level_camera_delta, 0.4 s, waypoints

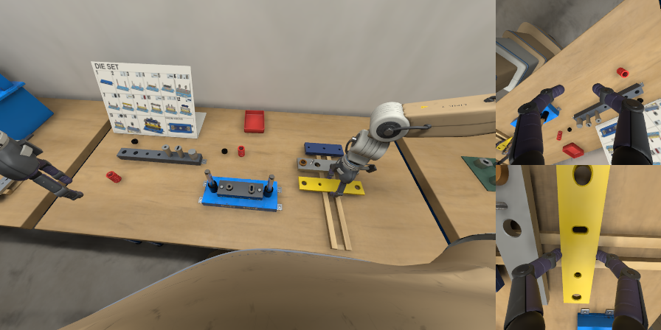R 319 569 286, 0 100 0, -9 0 -100, 49, tips 0 -33 146, 0 33 146. L -424 359 176, 2 100 1, -79 2 62, 44, tips 0 31 146, 0 -30 146. Base. Head -9 56. Camera 597, 0 83 55, 100 0 0

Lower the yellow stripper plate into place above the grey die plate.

R500498500500500500484t500534487i500451477 L483503498499497503501t500500500i500500500 B500500500
